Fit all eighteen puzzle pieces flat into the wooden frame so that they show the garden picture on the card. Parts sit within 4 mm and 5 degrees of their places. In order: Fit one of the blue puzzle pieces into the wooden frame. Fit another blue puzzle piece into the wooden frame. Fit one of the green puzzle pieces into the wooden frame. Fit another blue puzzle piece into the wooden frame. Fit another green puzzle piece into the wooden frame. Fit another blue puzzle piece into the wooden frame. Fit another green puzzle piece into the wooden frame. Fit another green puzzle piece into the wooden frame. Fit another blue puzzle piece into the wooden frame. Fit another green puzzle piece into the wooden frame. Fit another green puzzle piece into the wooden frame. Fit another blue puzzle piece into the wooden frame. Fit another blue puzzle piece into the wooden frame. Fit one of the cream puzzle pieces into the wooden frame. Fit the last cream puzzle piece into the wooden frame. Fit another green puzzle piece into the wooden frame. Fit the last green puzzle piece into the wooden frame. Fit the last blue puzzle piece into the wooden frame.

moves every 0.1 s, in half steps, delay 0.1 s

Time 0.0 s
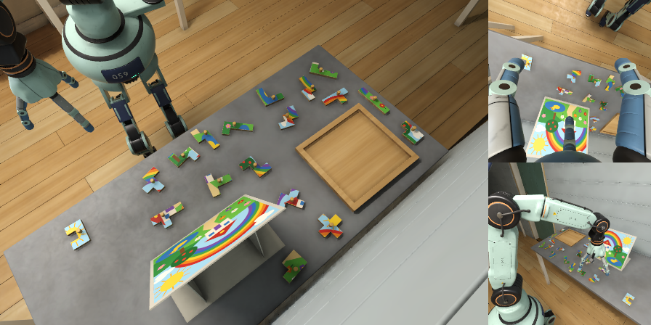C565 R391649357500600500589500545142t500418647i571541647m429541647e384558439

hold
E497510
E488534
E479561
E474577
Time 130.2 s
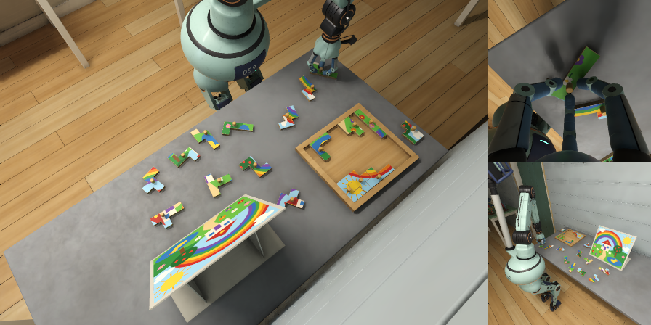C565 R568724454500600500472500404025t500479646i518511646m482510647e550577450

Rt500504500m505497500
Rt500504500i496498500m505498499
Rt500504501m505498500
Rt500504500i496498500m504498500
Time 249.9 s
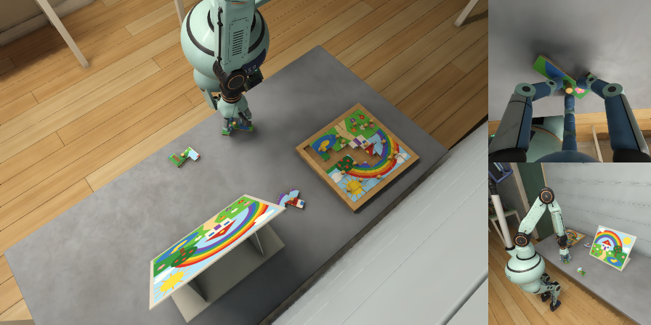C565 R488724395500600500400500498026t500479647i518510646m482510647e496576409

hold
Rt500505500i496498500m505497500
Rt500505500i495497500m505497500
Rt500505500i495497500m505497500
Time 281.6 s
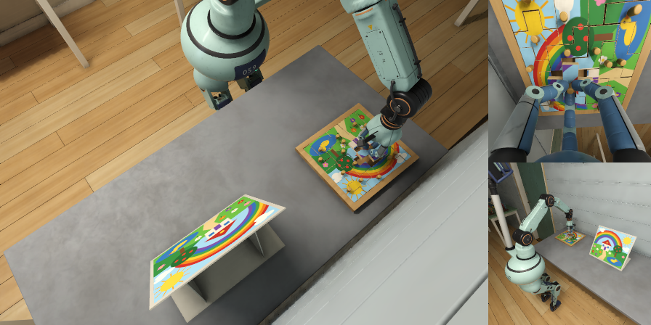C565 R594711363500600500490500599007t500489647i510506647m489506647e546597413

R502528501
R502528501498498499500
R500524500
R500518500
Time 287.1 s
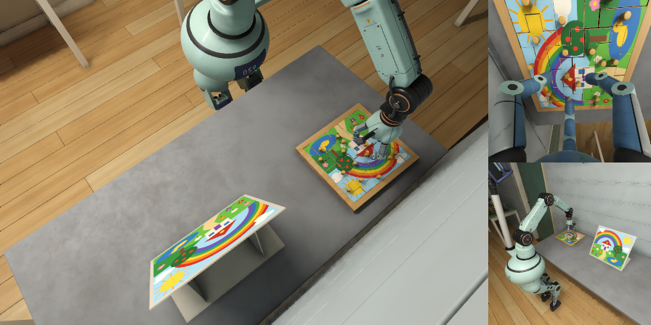C565 R590706364501600501499499600080t500451647i541524648m459524648e541590415

R427476511499526502500t500474500m477513499
R422474514499526502500i514508499m486508499
R422474517502526501500t500496499i505503499
R423476520502526501500t500498500
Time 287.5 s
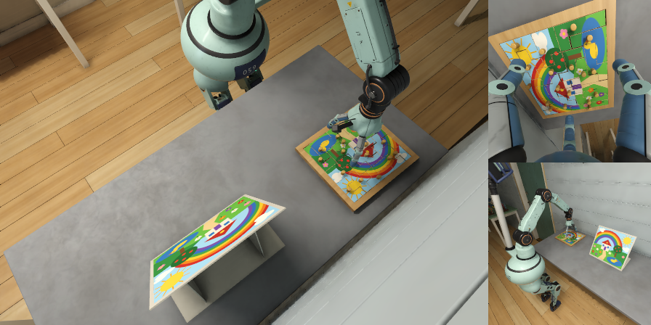C565 R574700367501600500519499598142t500419647i571541647m430540647e531580419

R421476519500526503500t500499500
R422474517500526503500
R422474517502526501500
R423474516500526500500
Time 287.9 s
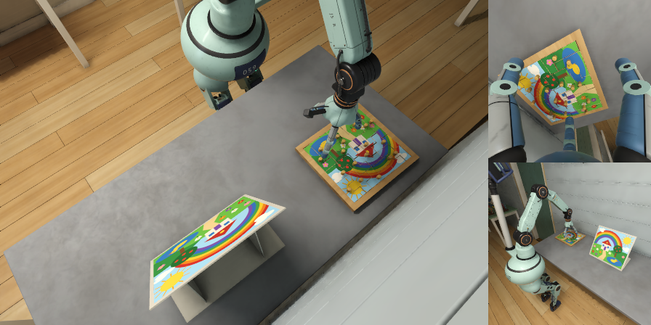C565 R557695371501600500538499592142t500418647i571541647m429541647e521571425

R428474514499524502500
R436478513500524503500
R446484510500524503500
R462490506502520501500
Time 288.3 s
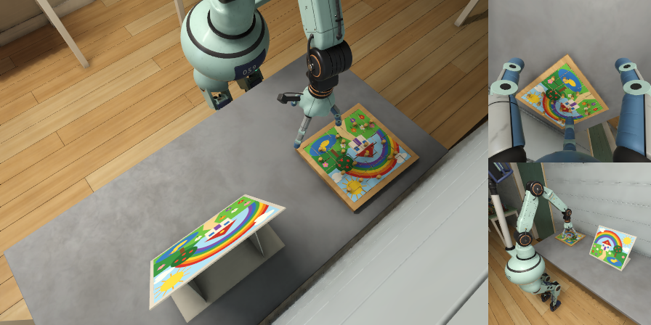C565 R542690374501600500555500584142t500418647i571541647m429541647e514565431

R478492503502514501500
R490498503502508501500
hold
hold
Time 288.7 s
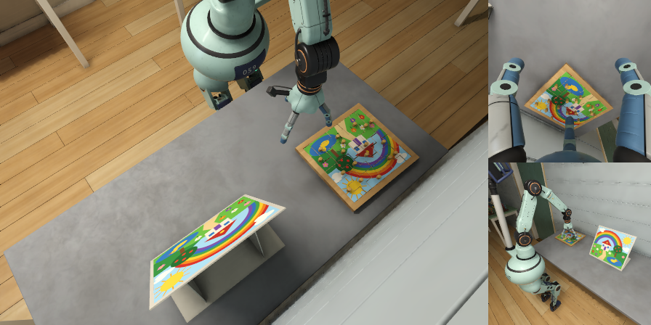C565 R537689375501600500563499578142t500418647i571541647m429541647e513564431

hold
hold
hold
hold
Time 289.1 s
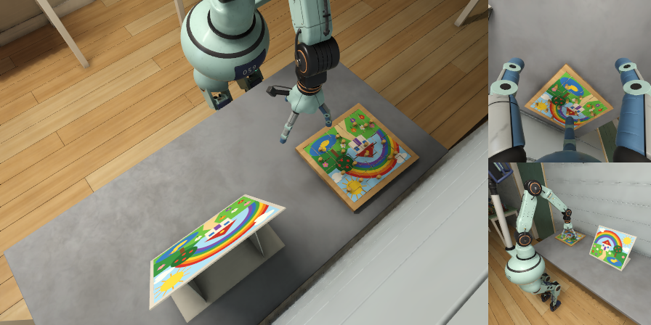C565 R537689375500600500563500578142t500418647i571541647m429541647e513564431

hold
hold
hold
hold
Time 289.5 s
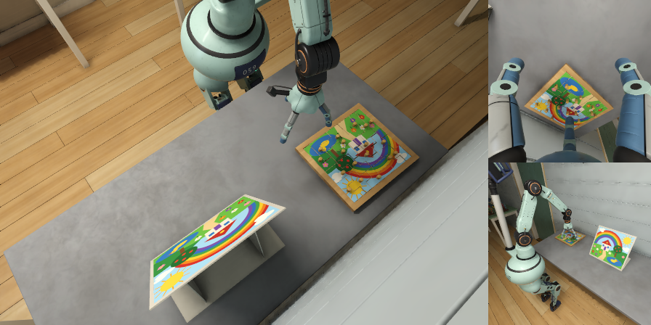C565 R537689375500600500563500578142t500418647i571541647m429541647e513564431

done
